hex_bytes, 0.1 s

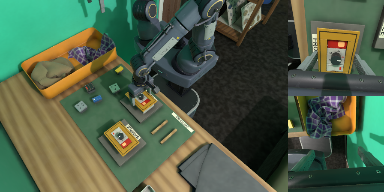R -249 596 960, 0 100 0, -67 0 74, 110. L -12 788 512, 0 100 -1, -76 0 -65, 89. Base. Camera 866, 0 84 55, 100 0 0

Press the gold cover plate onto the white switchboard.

800800800800800800000800800800800800800474800800800
